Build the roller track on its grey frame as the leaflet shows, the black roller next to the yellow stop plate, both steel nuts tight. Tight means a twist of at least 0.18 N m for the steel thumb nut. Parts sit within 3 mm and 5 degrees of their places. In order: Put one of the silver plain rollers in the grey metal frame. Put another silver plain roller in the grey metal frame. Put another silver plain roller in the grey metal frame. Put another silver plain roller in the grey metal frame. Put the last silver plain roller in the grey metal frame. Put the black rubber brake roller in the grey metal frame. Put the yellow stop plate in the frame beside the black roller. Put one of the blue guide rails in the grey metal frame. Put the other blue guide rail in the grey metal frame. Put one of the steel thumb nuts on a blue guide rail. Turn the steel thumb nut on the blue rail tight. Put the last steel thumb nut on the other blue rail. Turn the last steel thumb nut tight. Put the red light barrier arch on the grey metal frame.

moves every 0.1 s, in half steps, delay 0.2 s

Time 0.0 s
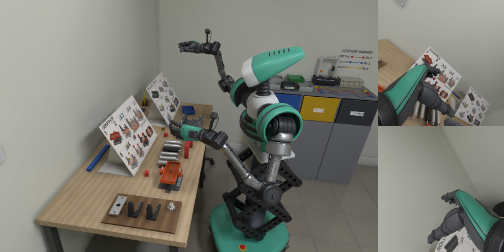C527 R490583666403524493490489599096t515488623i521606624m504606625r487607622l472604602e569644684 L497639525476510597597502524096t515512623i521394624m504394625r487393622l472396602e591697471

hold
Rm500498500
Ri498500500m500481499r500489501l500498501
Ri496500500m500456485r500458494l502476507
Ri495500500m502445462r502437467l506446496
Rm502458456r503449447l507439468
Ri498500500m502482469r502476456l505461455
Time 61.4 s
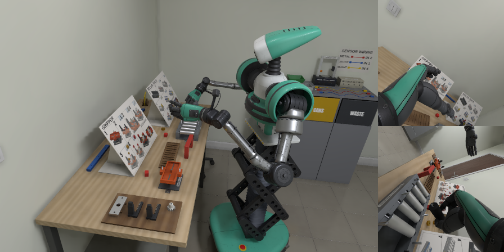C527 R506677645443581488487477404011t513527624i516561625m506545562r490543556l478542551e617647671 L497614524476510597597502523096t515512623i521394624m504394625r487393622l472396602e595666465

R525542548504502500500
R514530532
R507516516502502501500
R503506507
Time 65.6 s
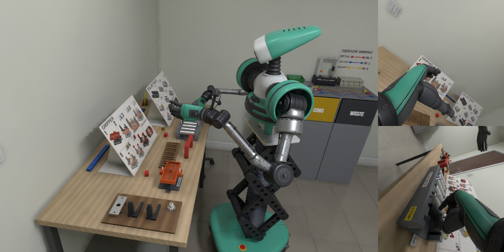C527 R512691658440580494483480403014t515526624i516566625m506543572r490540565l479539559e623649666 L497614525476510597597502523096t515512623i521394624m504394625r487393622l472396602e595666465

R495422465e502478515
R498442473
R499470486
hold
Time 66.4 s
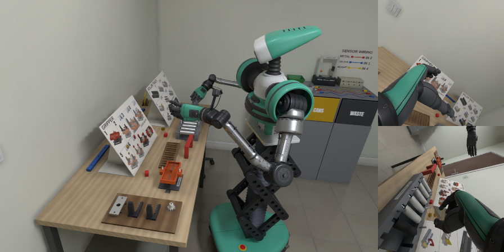C527 R512672650441580494483480403014t515526624i515567625m507543574r490540566l479539559e624645669 L497614525476510597597502523096t515512623i521394624m504394625r487393622l472396602e595666465

R500500500 B496493508
B493489513
B490484518
B487480523
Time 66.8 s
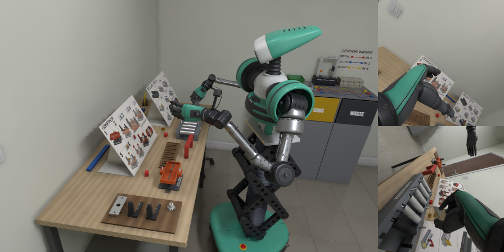C527 R511672650441580493485481403014t515526624i515567625m507543574r490540566l479539559e623645672 L499614524475510596597502525096t515512623i521394624m504394625r487393622l472396602e598666468

B485476527
B483473531
B482470535
B480467539
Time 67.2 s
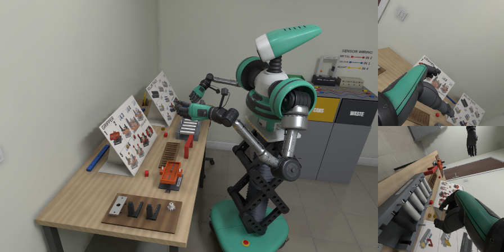C527 R509672654441580489492480402014t515526624i515567625m507543574r490540566l479539559e619645683 L506614527468510594595502532096t515512623i521394624m504394625r487393622l472396602e609666477

B479464542
B477461545
B475459547
B474457549
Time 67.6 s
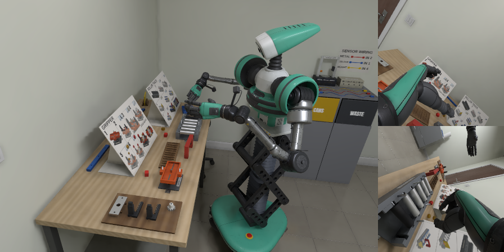C527 R505672657443580482503480402014t515526624i515567625m507543574r490540566l479539559e610645698 L516614531457510590590502543096t515512623i521394624m504394625r487393622l472396602e624666493

B474455550
B474454552
B473454553
B473454553
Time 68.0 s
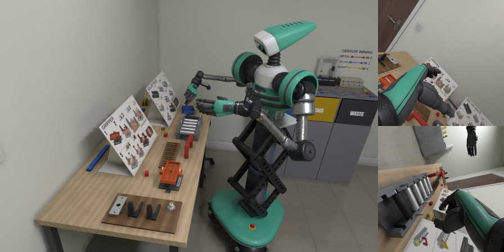C527 R500672661446580474517480403014t515526624i515567625m507543574r490540566l479539559e598645717 L529614538445510583584502555096t515512623i521394624m504394625r487393622l472396602e640666515

B472454552
B473454552
B474455551
B475457550
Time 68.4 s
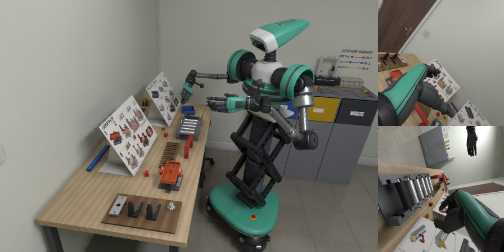C527 R494672664450580467531480407014t515526624i515567625m507543574r490540566l479539559e583645734 L540614547434510574575502567096t515512623i521394624m504394625r487393622l472396602e654666541

B475459548
B476460545
B478463542
B479466539
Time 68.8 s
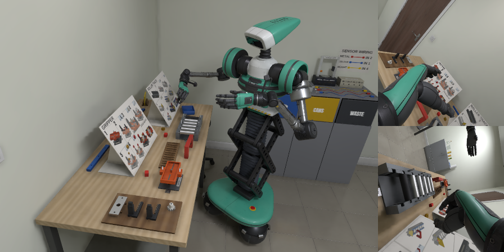C527 R487672666455580460543480412014t515526624i515567625m507543574r490540566l479539559e567645747 L549614556424510564565502576096t515512623i521394624m504394625r487393622l472396602e663666565

B481469536
B483472532
B485476528
B487479524
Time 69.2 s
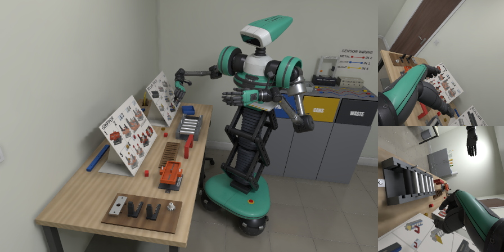C527 R483672668460580456552480417014t515526624i515567625m507543574r490540566l479539559e554645756 L555614564418510556557502582096t515512623i521394624m504394625r487393622l472396602e668666585

B490483520
B492487515
B494492510
hold
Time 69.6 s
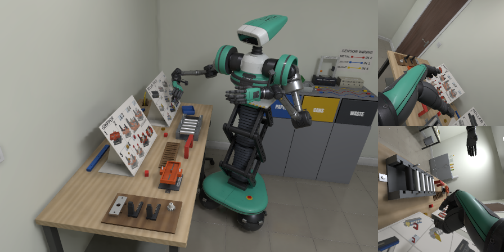C527 R480672668462580454556480420014t515526624i515567625m507543574r490540566l479539559e546645760 L558614569415510552552502585096t515512623i521394624m504394625r487393622l472396602e670666596

hold
R502498497
hold
hold
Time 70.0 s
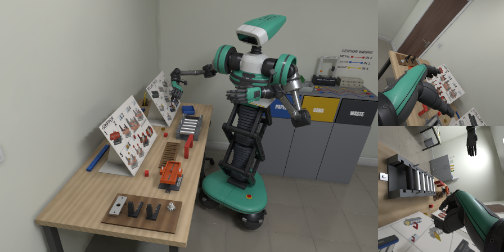C527 R480672668463580454557480420014t515526624i515567625m507543574r490540566l479539559e545645761 L559614569415510551551502586096t515512623i521394624m504394625r487393622l472396602e670666597

hold
hold
hold
R490480508500506496500
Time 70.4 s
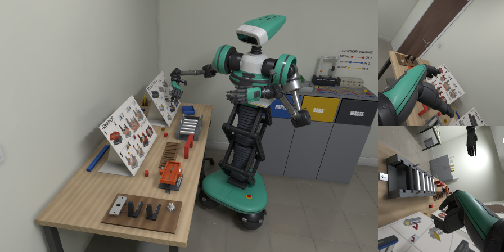C527 R480672668463580454557480420014t515526624i515567625m507543574r490540566l479539559e545645761 L559614569415510551551502586096t515512623i521394624m504394625r487393622l472396602e670666597

R478456517501514491500
R465430531500524484500
R456416539499530478500
R450408545497532477500e474472508
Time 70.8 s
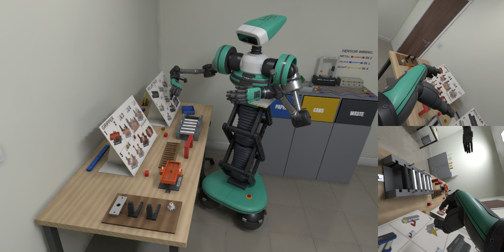C527 R476665671463583457549477416014t515526624i515567625m507543574r490540566l479539559e543644761 L559614569415510551551502586096t515512623i521394624m504394625r487393622l472396602e670666597

R447406545497534477500e470484499
R444408551495536476500e470494492
R443410557494538475500
R440418562492540474500
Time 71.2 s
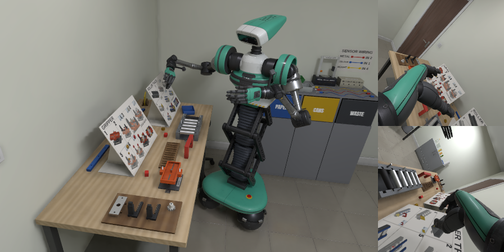C527 R466646680468587463524470408014t515526624i515567625m507543574r490540566l479539559e538641761 L559614569415510551551502586096t515512623i521394624m504394625r487393622l472396602e670666597

R436424564492542474500
R432436571490544473500
R429448576489546472500e476468505
R427470584488548470500
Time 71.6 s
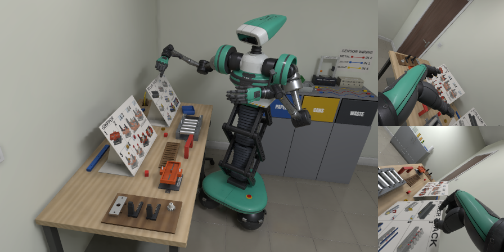C527 R453631693475591466491463408014t515526624i515567625m507543574r490540566l479539559e532636760 L559614569415510551551502586096t515512623i521394624m504394625r487393622l472396602e670666598

R427488587486550468500
R429514588484550467500
R434534587485550466500e489504491
R441558584487548467500
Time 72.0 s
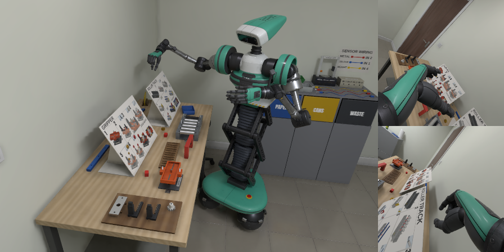C527 R439628710484592464453460421014t515526624i515567625m507543574r490540566l479539559e528632761 L559614569415510551551502586096t515512623i521394624m504394625r487393622l472396602e670666597

R447572578489546468500
R455588571489544468500
R463596566491542469500
R471604560491540469500e506504501
